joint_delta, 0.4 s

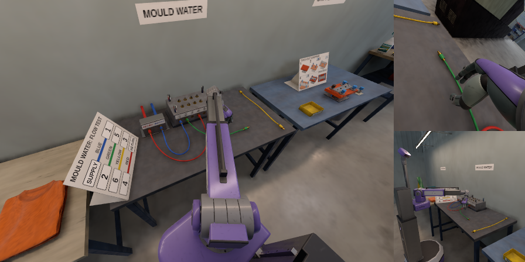R joints 39 87 195 -32 -103 123, 487 -483 96, 6 -8 -100, -96 -29 -3, 36, tips 15 22 122, 24 73 123, 6 73 123, -9 32 78, -19 32 71. Torso joints 710. Base. Camera 19 122 808, 53 -40 -75, -60 -80 0

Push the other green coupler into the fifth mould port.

R602490561506442604501t500499500i500501500r500500500l502501500 B500500500
